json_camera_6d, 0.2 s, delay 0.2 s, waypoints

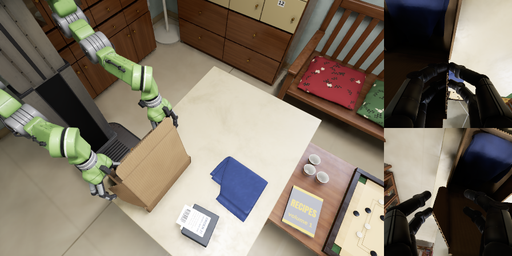R -267 196 767, 27 63 73, 34 -77 54, 60, tips 18 -38 147, 18 38 147, -18 37 147, -18 -38 147. L -90 7 869, 27 65 71, 52 -72 45, 0, tips 18 6 146, 18 -7 146, -18 -8 147, -18 6 146. Base. Camera 995, -2 -51 -86
{"right": {"position": [-0.267, 0.196, 0.767], "rotation": [-0.899, -0.103, 0.426, 0.342, -0.771, 0.537], "gripper": 0.060, "thumb": [0.018, -0.038, 0.147], "index": [0.018, 0.038, 0.147], "middle": [-0.018, 0.037, 0.147], "ring": [-0.018, -0.038, 0.147]}, "left": {"position": [-0.090, 0.007, 0.869], "rotation": [-0.809, -0.250, 0.532, 0.522, -0.722, 0.454], "gripper": 0.000, "thumb": [0.018, 0.006, 0.146], "index": [0.018, -0.007, 0.146], "middle": [-0.018, -0.008, 0.147], "ring": [-0.018, 0.006, 0.146]}, "base": [0.000, 0.000, 0.000]}

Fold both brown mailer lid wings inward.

{"right": {"position": [-0.266, 0.205, 0.757], "rotation": [-0.953, 0.080, 0.292, 0.123, -0.778, 0.616], "gripper": 0.060, "thumb": [0.018, -0.039, 0.146], "index": [0.018, 0.038, 0.147], "middle": [-0.018, 0.037, 0.147], "ring": [-0.018, -0.038, 0.147]}, "left": {"position": [-0.090, 0.008, 0.871], "rotation": [-0.811, -0.248, 0.531, 0.519, -0.723, 0.456], "gripper": 0.000, "thumb": [0.018, -0.004, 0.140], "index": [0.018, 0.003, 0.140], "middle": [-0.018, 0.008, 0.140], "ring": [-0.018, -0.007, 0.139]}, "base": [0.000, 0.000, 0.000]}
